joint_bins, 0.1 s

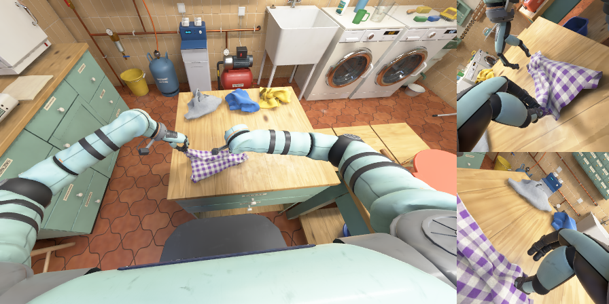R joints 54 34 -68 108 52 -99 110, 458 -50 890, 1 0 -100, 100 4 1, 39, tips 12 14 104, 18 65 105, 3 65 105. L joints 43 50 -47 98 104 -71 -19, 450 142 902, 0 0 -100, -18 98 0, 0, tips 15 -40 102, 16 -48 106, 4 -37 101. Torso joints 310. Base. Head -6 54. Camera 97 -6 1425, 53 -6 -85, -10 -100 1

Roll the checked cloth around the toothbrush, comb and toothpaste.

126 139 129 137 127 141 115 125 128 128 128 128 128 128 128 128 128 128 128 128 128 128 128 128 0 128 128 128 128 128 128 128 128 128 128 128 128 128 128 128
